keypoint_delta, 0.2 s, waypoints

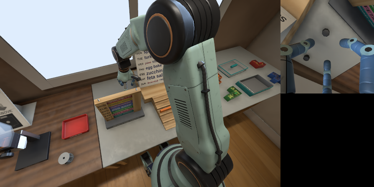R -88 551 444, 0 100 0, -85 0 -52, 59, tips 0 -38 146, 32 19 146, -33 19 146. Base. Camera 692, 0 82 57, 100 0 0

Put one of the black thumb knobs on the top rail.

R501547504501500508499500496i500500500m500500500
